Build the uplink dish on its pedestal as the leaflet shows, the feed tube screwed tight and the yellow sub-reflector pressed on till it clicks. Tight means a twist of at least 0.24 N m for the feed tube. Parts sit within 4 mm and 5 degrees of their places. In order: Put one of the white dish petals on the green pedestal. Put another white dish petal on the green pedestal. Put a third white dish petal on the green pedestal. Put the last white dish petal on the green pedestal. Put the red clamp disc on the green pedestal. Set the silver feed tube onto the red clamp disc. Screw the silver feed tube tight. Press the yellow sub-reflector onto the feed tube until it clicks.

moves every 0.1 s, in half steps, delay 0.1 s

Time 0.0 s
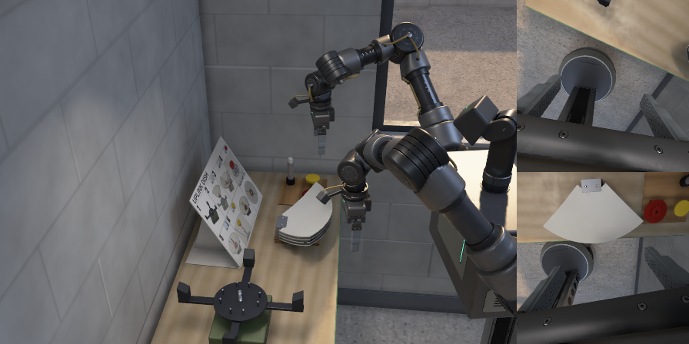C534 R544754669500600500497500600110e606675678 L555764563500600500497500600110e576669505

hold
R500496500 L500496500
R500484500e500486500 L500486500e500486500
R500470500e500470500 L500470500e500470500
R500454498e500454500 L500454498e500454500
R502444498e502448496 L502442498e504448498
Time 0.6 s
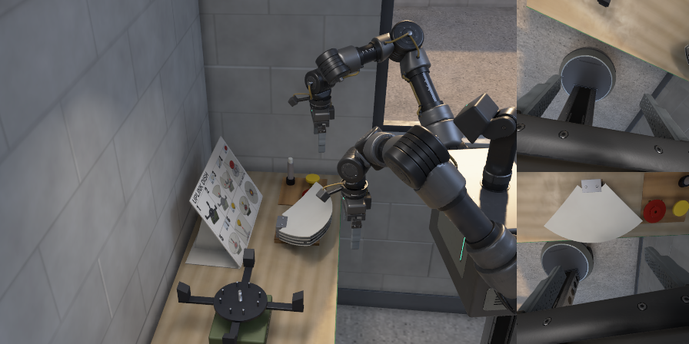C534 R544753669500600500497500600110e606672678 L555763563500600500497500600110e576667505

R502440498e502446496 L500442498e504448498
R500446500e502450498 L500446500e502450500
R500450500e500450500 L500450500e500452500
R500452500e500452500 L500452500e500452500
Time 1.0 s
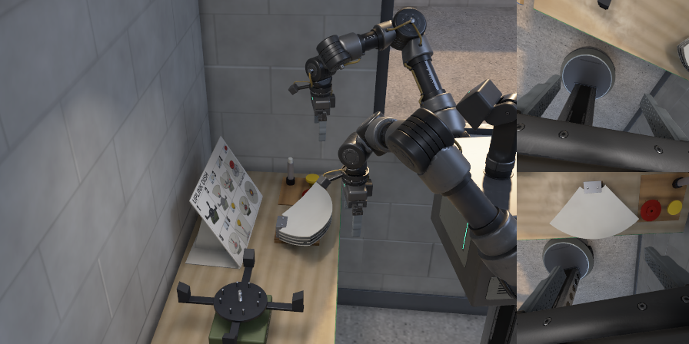C534 R544741669500600500497500600110e606662677 L555751563500600500497500600110e576657504

R500452500e500452500 L500454500e500452500
R500452500e500454500 L500454500e500452500
R500454500e500454500 L502452500e500452500
R500454498e500454500 L500452500e500454500
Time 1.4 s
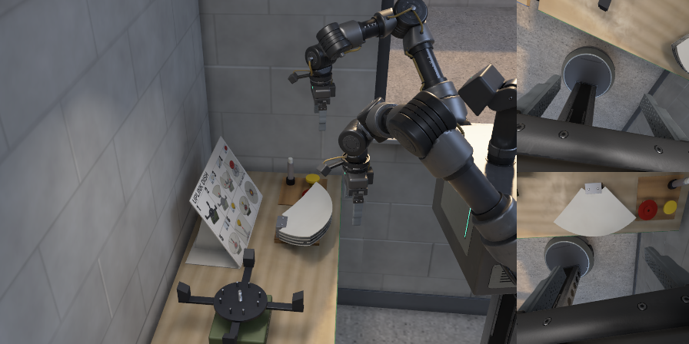C534 R544732669500600500497500600110e606653677 L555742563500600500497500600110e576648504

R500456498e500454500 L500456500e500454500
R500460500e498456504 L500460500e496456500
R500470500e498464506 L502472498e492464502
hold
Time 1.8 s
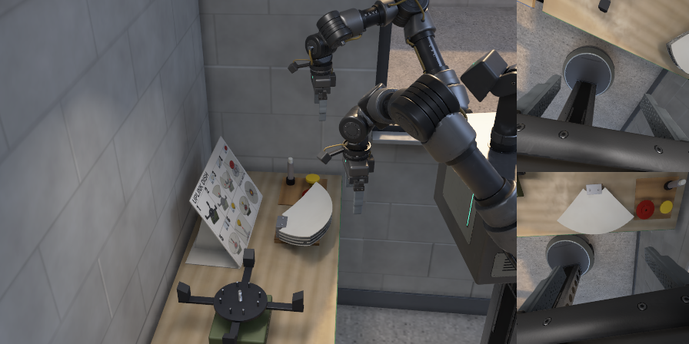C534 R544724669500600500497500600110e606644677 L555734563500600500497500600110e576639504

hold
R500500500
hold
L500498500
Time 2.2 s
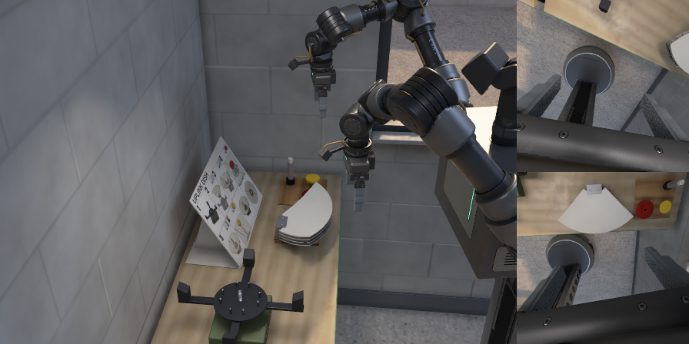C534 R544722669500600500497500600110e606642678 L556732563500600500497500600110e575637504

L500498500
B505500498
B516500494
B532500488
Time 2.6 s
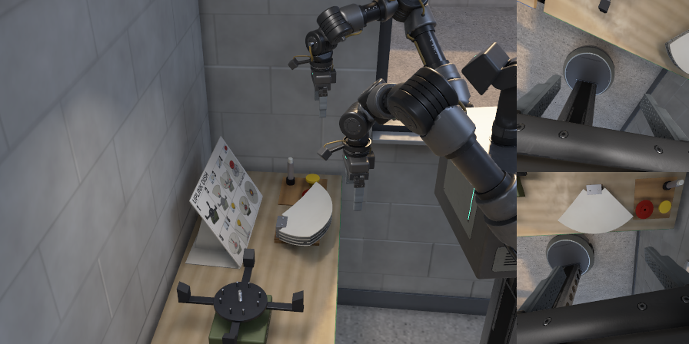C534 R544722669500600500497500600110e606642678 L555732563500600500497500600110e575637505

B546499483
B555499480
B559499479
R498502502 B555499480
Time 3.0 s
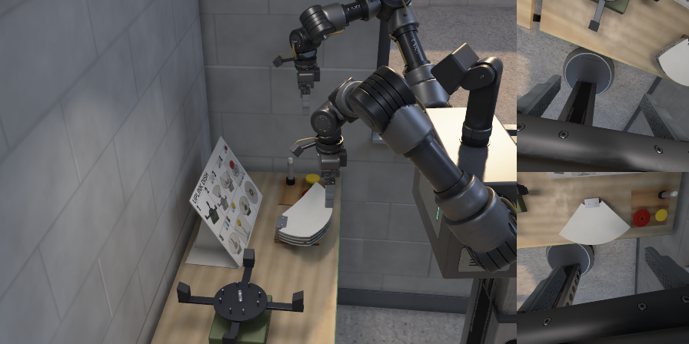C534 R532722673500600500502500600110e594642680 L539732567500600500501500600110e556637508

B548499481
R512496499 B536499487
B521500493
hold
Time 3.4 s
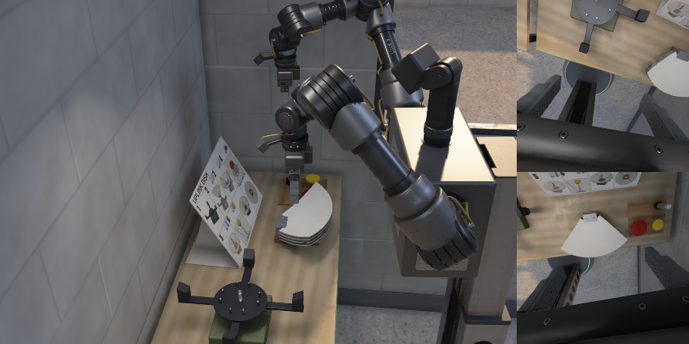C534 R517722680500600500507500600110e581642682 L518732573500600500507500600110e534637513

R508494496
hold
hold
hold
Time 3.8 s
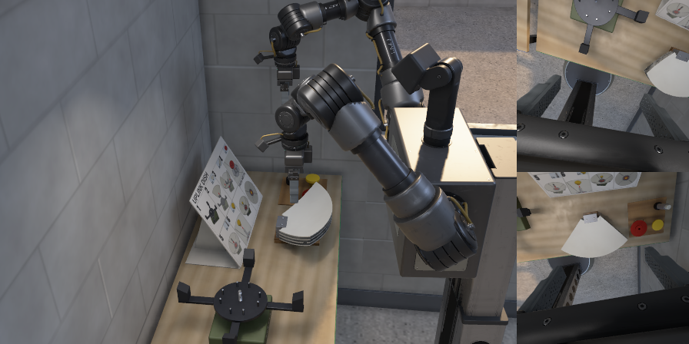C534 R517722680500600500507500600110e580642682 L518732573500600500507500600110e532637513

hold
hold
R506498502
R510498507500504502500
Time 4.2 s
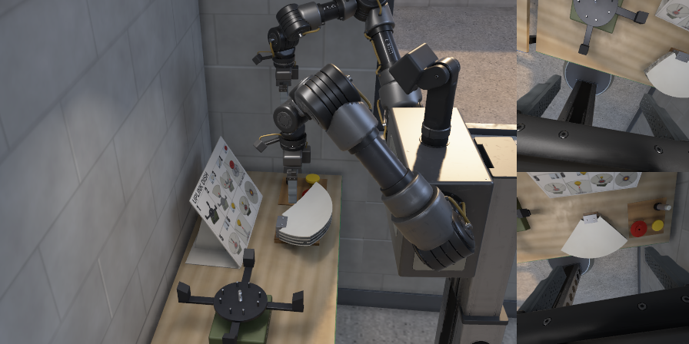C534 R516722680500600500507500600110e580642682 L517732573500600500507500600110e532637513

R515500517498506502500
R518504527498510504500
R524508535498512504500e537510518
R530510540496514504500e543512519
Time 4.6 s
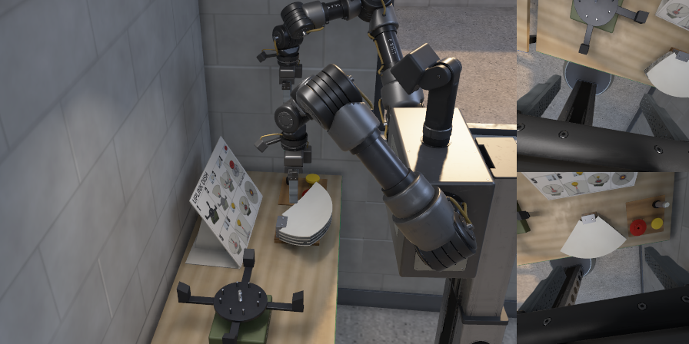C534 R519722683498600499511501599110e583643685 L518732573500600500507500600110e532637513

R539512542494514504500e549516523
R543516544494516506500e554526529
R547524545494518506500e560532530
R549534545492520506500e562540532
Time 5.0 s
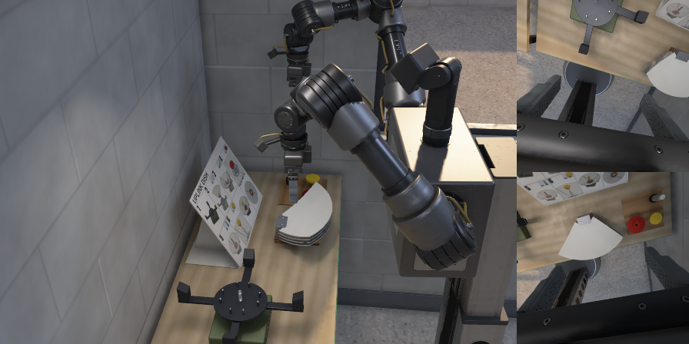C534 R527725692494600496521505598110e592647689 L518732573500600500507500600110e532637513

R550544539488520505500e560548534
R550554533486518505500e560558538
R548562525486516505500e556566539
R541570518484516505500
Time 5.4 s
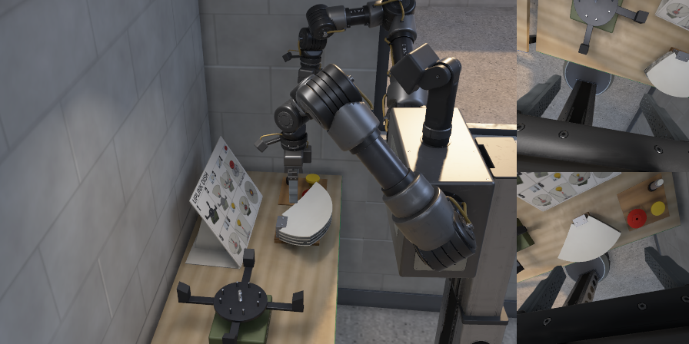C534 R536734699489599489533514593110e604656696 L518732573500600500507500600110e532637513

R536578506482514503500
R528586492480510503500e536586534
R519590479480506501500e524590533
R508592467480504501500e512598531
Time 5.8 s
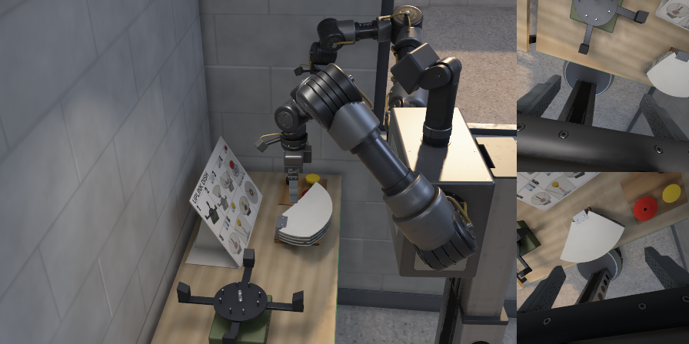C534 R542749700485596478540526588110e613671703 L518732573500600500507500600110e532637513

R497592454482500501500e498598528
R487588443482496501500e485598525
R478582431484490499500e471594524
R469576424484486499500e455586519
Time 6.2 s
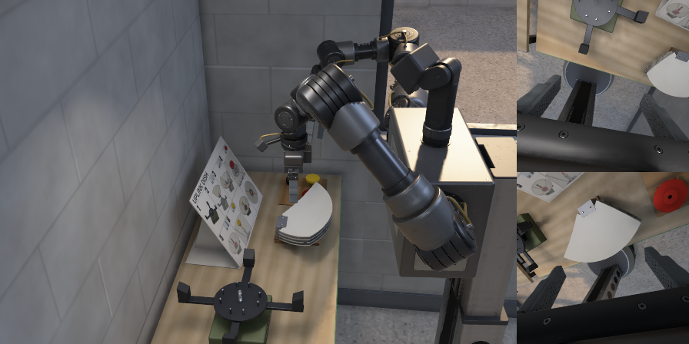C534 R542766691485593466539537584110e614689708 L518732573500600500507500600110e532637513

R463568418488482499500e443578515
R461558416490480501500e434566508
R459548416494478500500
R459538418498476500500e422544501
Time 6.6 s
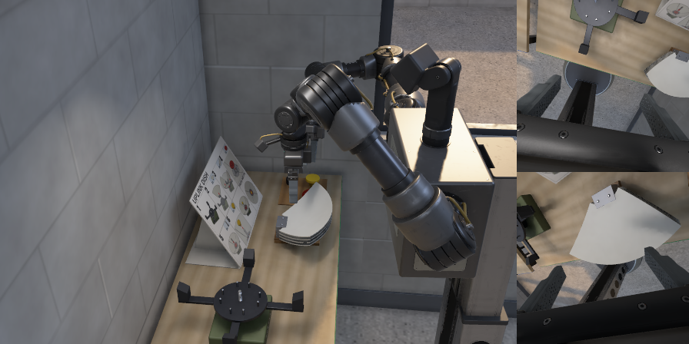C534 R535779675490590457529544585110e604704711 L518732573500600500507500600110e532637513

R461530424502474500500e416530497 Le496498502
R462522430506474502500e415514493 Le498500500
R460514440510474501500e415498489
R465508450514474501500e413486487
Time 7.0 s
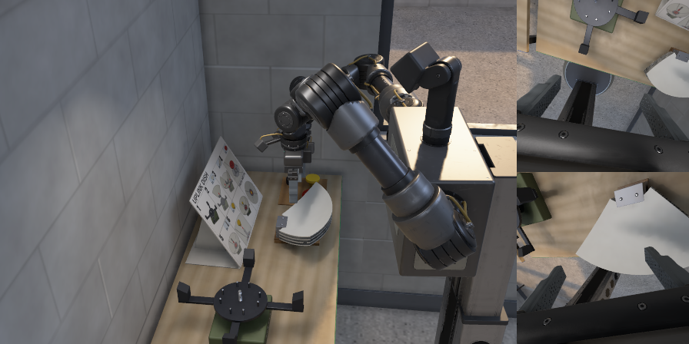C534 R527785661497591458514542590110e588711711 L518732573500600500507500600110e532637513

R470500462516474503500e423478485
R472496472518476503500e427470484
R475494481520478503500e433466480
R475490491520480503500e439458478
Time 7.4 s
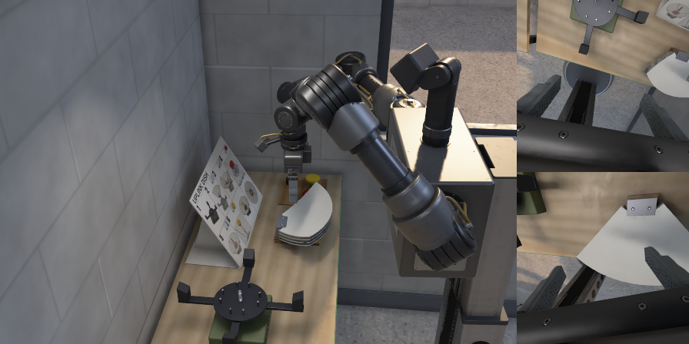C534 R521785655502595468498532595110e573707708 L518732573500600500507500600110e532637513

R478486499522482503500e447454479
R480482505522484505500e455450477
R483482511522486505500e463452480
R485482515520490505500e469452478
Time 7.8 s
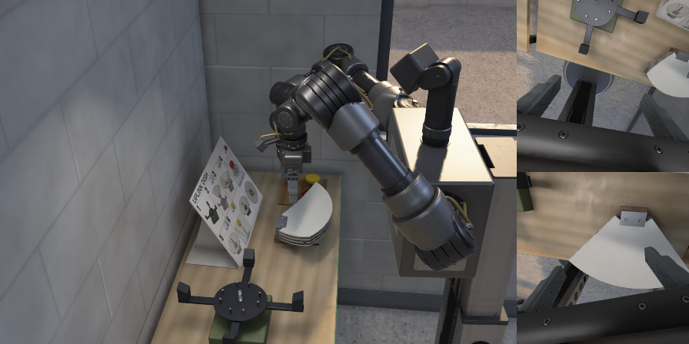C534 R517782655503598482486518597110e562699703 L518732573500600500507500600110e532637513

R487480517518492503500e475454481
R489482517516492503500e479460481
R491484517514494503500e485466485
R493486514512496501500e487472487
